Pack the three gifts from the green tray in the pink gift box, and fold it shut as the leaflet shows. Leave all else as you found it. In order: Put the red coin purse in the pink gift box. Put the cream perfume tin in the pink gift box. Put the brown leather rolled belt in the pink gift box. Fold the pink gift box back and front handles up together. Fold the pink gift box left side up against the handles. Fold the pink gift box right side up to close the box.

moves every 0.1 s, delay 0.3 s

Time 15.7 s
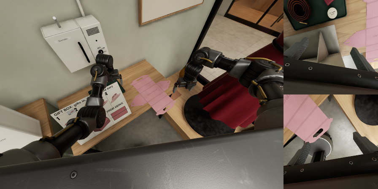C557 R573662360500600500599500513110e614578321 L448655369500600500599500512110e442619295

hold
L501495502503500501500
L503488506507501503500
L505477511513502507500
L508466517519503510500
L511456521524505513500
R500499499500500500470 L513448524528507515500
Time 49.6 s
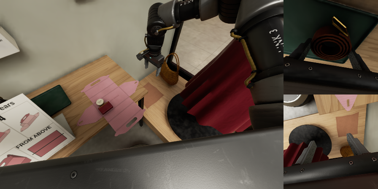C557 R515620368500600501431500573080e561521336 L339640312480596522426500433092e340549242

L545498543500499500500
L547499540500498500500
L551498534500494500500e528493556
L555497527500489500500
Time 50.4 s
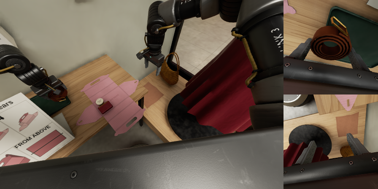C557 R515618368500600501431500573080e561520336 L379635340477596518438500422092e359543287

L564498497500472500500e561485544
L563497499500472499500e563486538
L564498499500471499500e566486532
L563496498500471500500e565488526
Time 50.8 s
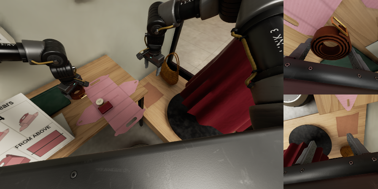C557 R515619368500600500431500573080e561521336 L409636341471596508475500403092e382537308

L563495497500472500500e562493520
L565495498500472499500e560495515
L562499498500473499500
R500499500 L555503499500476500500e548507508
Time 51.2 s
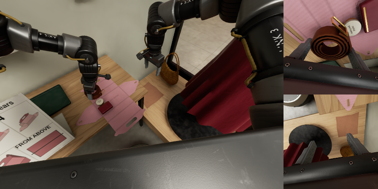C557 R515619368500600501431500573080e561521336 L435634340471596496516500401092e409532319

L539514499500483500500
L522524500500491500500
L508528500
L501525500500499499514
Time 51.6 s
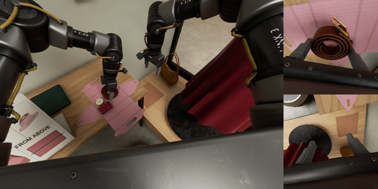C557 R515619368500600501431500573080e561520336 L454636340473595487543500410092e429535323

L500515500
hold
hold
hold
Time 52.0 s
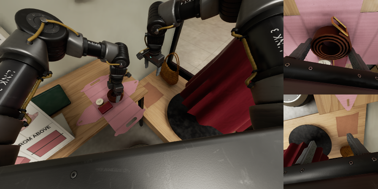C557 R515619368500600501431500573080e561520336 L456646340474596486546499411100e432543324

hold
hold
L499490500e501489499
R499500499 L498479501501500500460
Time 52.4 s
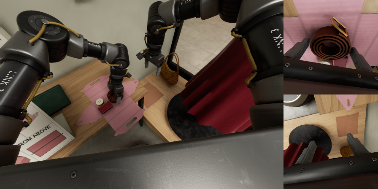C557 R515619368500600501431500573080e561521336 L456645340474596486546500411106e432543324

R492501498 L490471508503498496460
R482502495 L478471515505495491460
R467505492499500501500 L463480524508492487460
R455509490498500501500 L454492529509490485460
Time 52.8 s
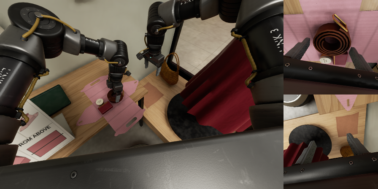C557 R513619368500600501431500573080e559521336 L453637342478597489548501412081e427537323

R449514488497500503500 L450501530508489487462
R449516487495501505500 L451506529506490491500
R452521486492501508500 L454512529503491495500e474511491
R454524485491500511500e478529501 L457514530501492498500
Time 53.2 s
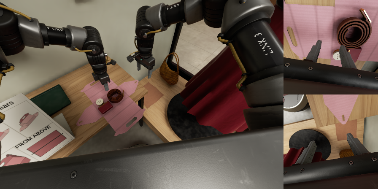C557 R498623364498600498431500573080e548526336 L438634352496600497558500419033e403534317

R461529487491500511500 L460514530501494500500e496520501
R470530490493500508500 L465512527501496501500
R483528493496500505500 L473511521
R493521497 L482507517
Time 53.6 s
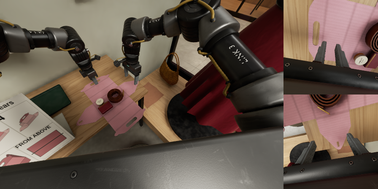C557 R477635358484598485432500573080e538538336 L418640366501600500567499426023e395540315

R500513499 L491504509
L498500504
hold
hold
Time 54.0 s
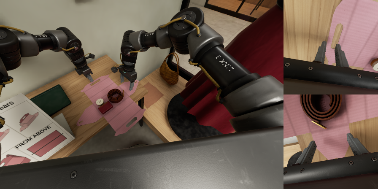C557 R474642357481597483432500573080e535547336 L411642372500600500568500427023e398545317

R500505500 L500505498500499500500
R500510501 L501510497
R500513501 L501513497
R499512500 L500512499
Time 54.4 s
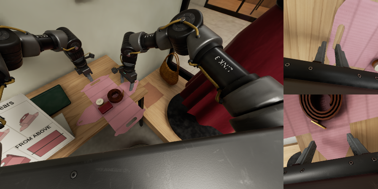C557 R474643357481597483432500573080e535547337 L411643372500600500568500427023e398546317

R500509499 L500510500
R500506499 L501508500
R500504500 L501506500
R500503500 L500504500
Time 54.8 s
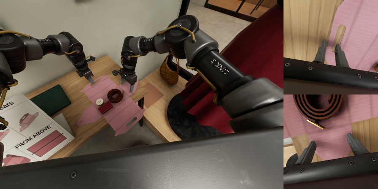C557 R474648357481597483432500573080e534551336 L411648371500600500569500427023e398549317

R500503500 L500503500
hold
hold
hold
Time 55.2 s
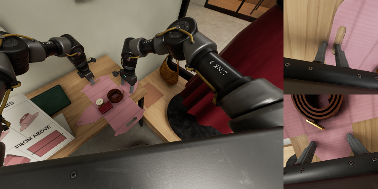C557 R474649357481597483432500573080e533552336 L411650371500600500569500427023e398551318

L500502500500500500487
hold
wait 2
L500502500499500500497
L500502500499500500497
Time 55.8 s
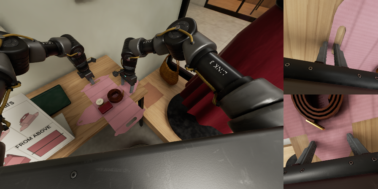C557 R474649357481597483432500573080e533552336 L411650371500600500569500427013e398551318

hold
hold
L500497500502500502500
L500492500505500504500
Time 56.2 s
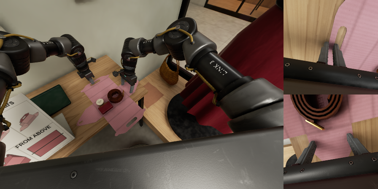C557 R474648357481597483432500573080e533552336 L411650371500600500569500427013e399551318

L501486500507500507500
L501482499509500509500
L502480498511500511500
L504480497512500511500
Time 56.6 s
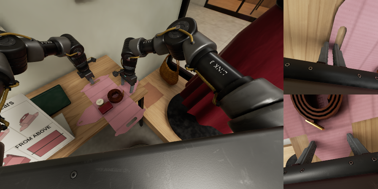C557 R474648357481597483432500573080e533552336 L411647371494600506569508428013e396547317

L505479497513500512500e496490497
L506479496513501512500
L507480495512501511500
L507481494511500511500
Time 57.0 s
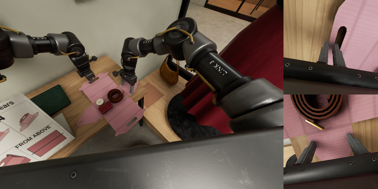C557 R474648357481597483432500573080e533552336 L412638370477595523566532432013e394541315

L507483494510500510500
L506486495508501508500
L503491497505500505500
hold
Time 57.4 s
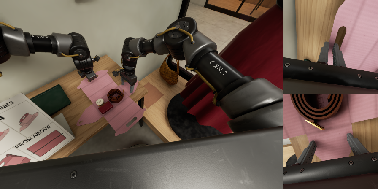C557 R474648357481597483432500573080e533551336 L414631368464586538559552438011e398537316

R500500500 L499502501499500499500
hold
hold
hold
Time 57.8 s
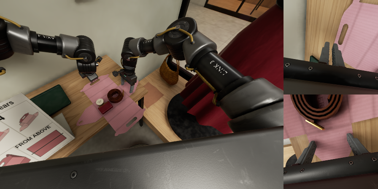C557 R474648357481597483432500573080e533551336 L416628367460581543556558441009e400536317

hold
L498507502494500495514
L495515504488500489500
L493522505483500484500
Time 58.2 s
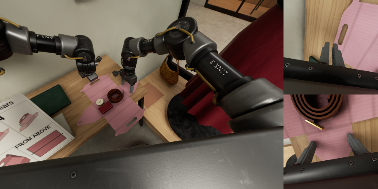C557 R474648357481597483432500573080e533551336 L415628367461582542556558441009e399536317

L493524506481500482500
L494521506483501484500
L495516505487501487500
L498509502492500492500
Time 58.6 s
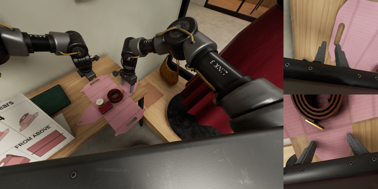C557 R474648357481597483432500573080e534551336 L413637369481596519566527430023e393541314

hold
hold
hold
hold
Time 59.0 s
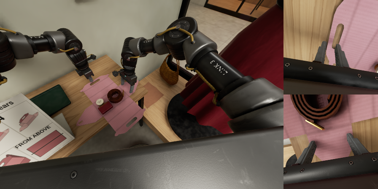C557 R474648357481597483432500573080e534551336 L412641370490599510568514428023e393545315

L499501501498500497500
L499503501495500494500
L498504501493500493500
L499504502493500494500
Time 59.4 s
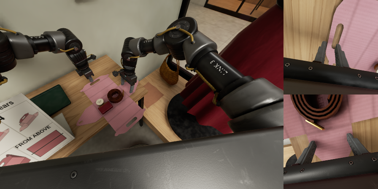C557 R474648357481597483432500573080e533551336 L412641370493599508568511427023e393545315

L500507502
L501511500
L500513499
L500513500500500500500e505506502
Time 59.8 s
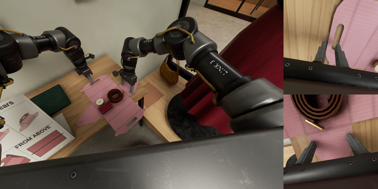C557 R474648357481597483432500573080e533551336 L411643371500600500568501427023e396548316

L500511500
L500508499
L500507499
L500504500
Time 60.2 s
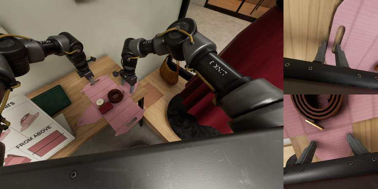C557 R474651357481597483432500573080e533553336 L412650371500600500568500427023e398553317

L500503501
L500503501500500500487
hold
hold
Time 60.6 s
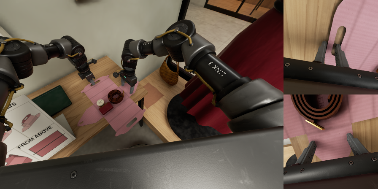C557 R474651357481597483432500573080e533553336 L411652371500600500568500427023e398555317

L500504501
L500504500500500500497
hold
L500504500500500500497
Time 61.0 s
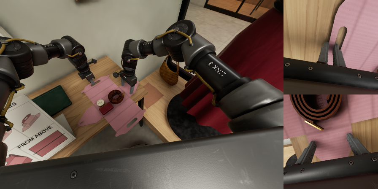C557 R474651357481597483432500573080e533553336 L411652371500600500568500427013e398555317

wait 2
L500499501502500502500
L500493501505500504500
L500486500508500507500
L501481499510500510500
L502479498511500511500
L503479497512501512500
